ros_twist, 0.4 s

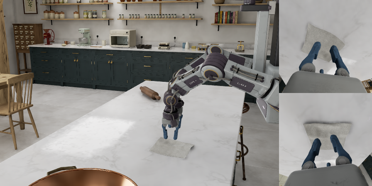R 455 -75 1014, 0 9 -100, -100 -2 0, 26. L 455 71 1015, 0 -8 -100, 100 1 0, 26. Base. Camera 300 1321 1524, 22 -94 -24, -97 -23 0

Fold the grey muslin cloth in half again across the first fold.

right_twist: {linear: {x: 0.000, y: 0.000, z: 0.000}, angular: {x: 0.00, y: 0.00, z: 0.00}}
right_gripper: {position: 0.026}
left_twist: {linear: {x: 0.000, y: 0.000, z: 0.000}, angular: {x: 0.00, y: 0.00, z: 0.00}}
left_gripper: {position: 0.026}
cmd_vel: {linear: {x: 0.003, y: 0.172}, angular: {z: -0.389}}
